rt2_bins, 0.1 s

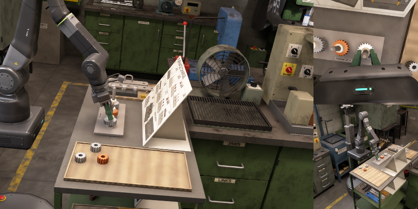R 480 -81 67, 34 7 -94, 21 -98 0, 27. Base. Camera 540 -1416 737, 9 91 -41, 99 -3 13

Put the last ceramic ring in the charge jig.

0 128 128 127 128 128 128 211 128 128 128
